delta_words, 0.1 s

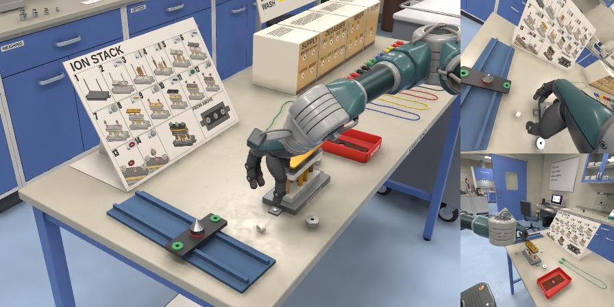R 68 541 804, -1 100 0, -51 -1 86, 48, tips 15 15 124, 23 78 126, 6 79 125, -10 41 66, -22 39 59. Base. Camera 636, 0 50 87, 100 0 0

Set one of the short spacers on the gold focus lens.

R down 11 tipaway 0 close 1t500500500i500500500m500500500l500500500 B500500500
